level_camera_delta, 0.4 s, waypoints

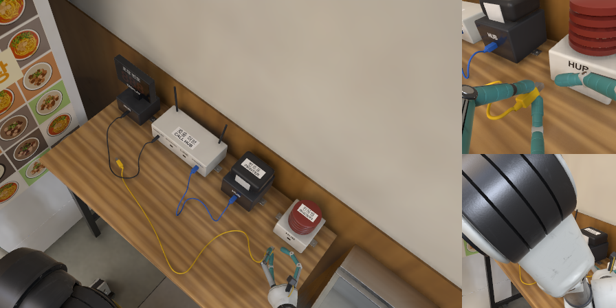R 260 1255 393, -4 43 90, 80 55 -23, 24, tips 0 -13 200, 25 14 197, -12 5 202. Base. Camera 1335, 9 86 51, 99 -10 0

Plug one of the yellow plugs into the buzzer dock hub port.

R487503502490482465485t500504499i500500501m509491496 B500500500
